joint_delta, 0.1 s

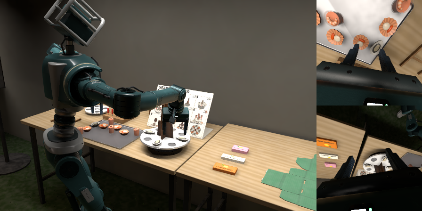R joints 105 82 -111 115 -80 68 -36, 401 -330 1012, 13 29 -95, -91 42 0, 82. L joints 41 103 -82 125 73 -52 -103, 232 440 875, 0 0 -100, -74 67 0, 52. Torso joints 461. Base. Camera -181 -1388 1543, 40 86 -32, 90 -43 0

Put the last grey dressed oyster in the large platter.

R502500502501501503501500 L515525475477529521363500 T498 B500500500
